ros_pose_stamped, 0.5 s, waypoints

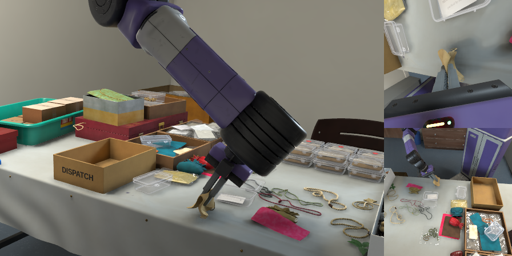R 527 115 48, -39 31 -87, 68 -54 -50, 5. Camera 212 -855 474, 26 94 -23, 96 -26 5
pose: {position: {x: 0.5269, y: 0.1154, z: 0.0485}, orientation: {x: -0.872, y: -0.418, z: 0.114, w: 0.231}}
gripper: {position: 0.0046}

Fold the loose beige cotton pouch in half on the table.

pose: {position: {x: 0.5349, y: 0.1092, z: 0.0429}, orientation: {x: -0.834, y: -0.400, z: 0.165, w: 0.343}}
gripper: {position: 0.0061}
